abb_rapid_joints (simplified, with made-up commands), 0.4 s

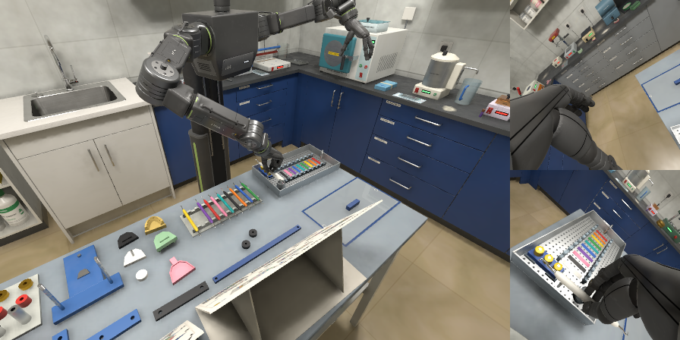R joints 79 60 -114 100 108 -31 -52, 450 -214 103, -2 -4 -100, 27 96 -5, 5, tips 12 31 104, 20 48 105, 5 49 105, -8 35 47, -18 35 42. L joints 109 51 -90 110 74 -81 61, 541 184 438, 0 0 -100, -100 0 0, 81, tips 13 10 103, 18 -89 104, 3 -90 105, -11 -90 102, -24 -88 86. Torso joints 890. Base. Camera 855 -825 647, -49 63 -60, 79 61 0
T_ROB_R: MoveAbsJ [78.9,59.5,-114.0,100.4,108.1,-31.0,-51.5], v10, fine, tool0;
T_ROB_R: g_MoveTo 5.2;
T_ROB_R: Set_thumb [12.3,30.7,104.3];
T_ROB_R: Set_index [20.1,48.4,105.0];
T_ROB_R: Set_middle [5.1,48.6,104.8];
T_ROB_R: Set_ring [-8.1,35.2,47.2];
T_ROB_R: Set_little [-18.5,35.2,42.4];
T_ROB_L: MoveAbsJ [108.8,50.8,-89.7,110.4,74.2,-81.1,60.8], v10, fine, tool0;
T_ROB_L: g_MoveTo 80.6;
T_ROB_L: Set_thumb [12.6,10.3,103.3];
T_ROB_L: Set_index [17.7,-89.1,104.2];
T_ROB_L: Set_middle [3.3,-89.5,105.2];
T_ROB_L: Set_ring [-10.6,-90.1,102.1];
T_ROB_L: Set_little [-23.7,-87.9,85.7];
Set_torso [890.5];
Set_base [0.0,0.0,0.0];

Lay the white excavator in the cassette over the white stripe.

T_ROB_R: MoveAbsJ [78.6,60.2,-113.8,100.6,108.6,-31.0,-52.5], v100, fine, tool0;
T_ROB_R: g_MoveTo 0.0;
T_ROB_R: Set_thumb [14.0,44.1,99.4];
T_ROB_R: Set_index [18.8,42.2,102.7];
T_ROB_R: Set_middle [4.7,42.0,101.9];
T_ROB_R: Set_ring [-8.2,35.4,47.2];
T_ROB_R: Set_little [-18.2,35.2,42.3];
T_ROB_L: MoveAbsJ [109.1,50.2,-89.7,110.7,74.1,-81.7,61.6], v100, fine, tool0;
Set_base [14.7,27.6,0.9];
